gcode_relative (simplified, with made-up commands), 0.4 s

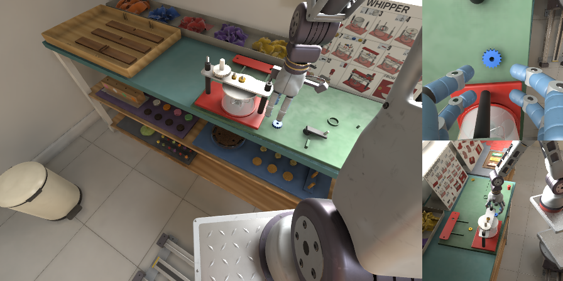R 697 -62 87, -1 0 -100, -81 59 1, 43, tips 18 -30 147, 18 30 147, -18 30 147, -18 -30 147. Head -5 56. Camera 301 184 534, 55 -5 -83, -9 -100 0

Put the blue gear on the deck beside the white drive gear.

G91 G1 X0.1 Y-1.1 Z-25.1 A0.0 B0.0 C0.0 S43.3
